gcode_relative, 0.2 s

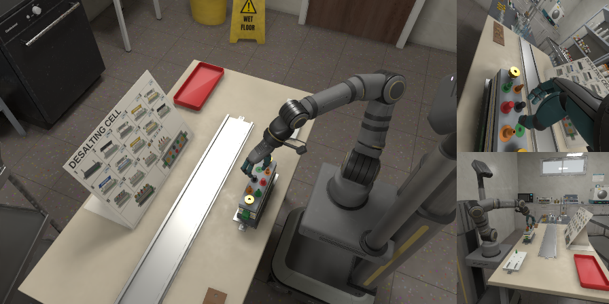R 352 176 135, 0 0 -100, 66 75 0, 33, tips 13 16 104, 20 62 105, 6 62 105. Base. Camera 189 754 1033, 24 -54 -80, -92 -40 0

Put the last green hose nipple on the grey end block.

G91 G1 X-5.5 Y-45.0 Z2.5 A0.1 B0.1 C-2.5 S33.7
